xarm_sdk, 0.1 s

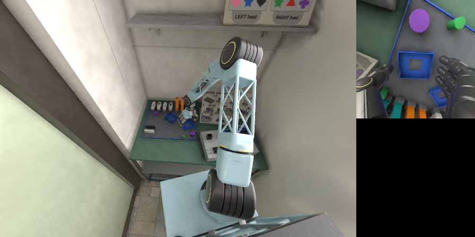R 676 -55 55, 0 1 -100, -11 99 1, 112, tips 0 -68 176, 30 67 178, 0 67 178, -30 67 178. Base. Camera 15 186 952, 62 -14 -77, -22 -98 0
arm.set_servo_cartesian([675.6, -55.5, 54.8, 179.4, 0.0, -173.7])
arm.set_gripper_position(624)
arm.move_thumb(0.0, -68.5, 175.8)
arm.move_index(30.3, 66.6, 178.3)
arm.move_middle(0.0, 66.5, 178.2)
arm.move_ring(-30.3, 67.2, 178.2)
base.move(0.0, 0.0, 0.0)

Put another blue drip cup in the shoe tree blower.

arm.set_servo_cartesian([678.6, -56.1, 49.6, 178.9, 0.1, -173.7])
arm.set_gripper_position(630)
arm.move_thumb(0.0, -68.8, 175.8)
arm.move_index(30.3, 67.5, 178.2)
arm.move_middle(0.0, 67.4, 178.1)
arm.move_ring(-30.3, 66.8, 178.2)
